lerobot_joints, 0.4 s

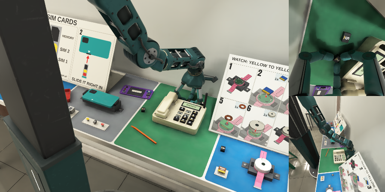R joints 7 21 53 20 -48 145, 502 -31 3, -16 -1 -99, -94 -32 15, 22, tips 0 -18 137, 17 10 137, -17 10 137. Torso joints 841. Base. Camera -268 -554 734, 55 57 -61, 72 -69 0
{"j1.pos": 7.4, "j2.pos": 20.7, "j3.pos": 53.1, "j4.pos": 19.9, "j5.pos": -47.8, "j6.pos": 144.9, "grip.pos": 15, "thumb_x.pos": 0.0, "thumb_y.pos": -18.2, "thumb_z.pos": 136.9, "index_x.pos": 16.7, "index_y.pos": 9.6, "index_z.pos": 136.9, "middle_x.pos": -17.2, "middle_y.pos": 9.9, "middle_z.pos": 136.7, "t1.pos": 840.9, "forward.pos": 0.0, "left.pos": 0.0, "turn_left.pos": 0.0}

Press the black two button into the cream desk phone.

{"j1.pos": 7.5, "j2.pos": 21.0, "j3.pos": 52.6, "j4.pos": 20.0, "j5.pos": -47.6, "j6.pos": 144.7, "grip.pos": 2, "thumb_x.pos": 0.0, "thumb_y.pos": -12.0, "thumb_z.pos": 135.9, "index_x.pos": 15.7, "index_y.pos": 9.1, "index_z.pos": 136.0, "middle_x.pos": -16.4, "middle_y.pos": 9.5, "middle_z.pos": 135.8, "t1.pos": 840.9, "forward.pos": 0.1, "left.pos": 0.0, "turn_left.pos": 0.0}
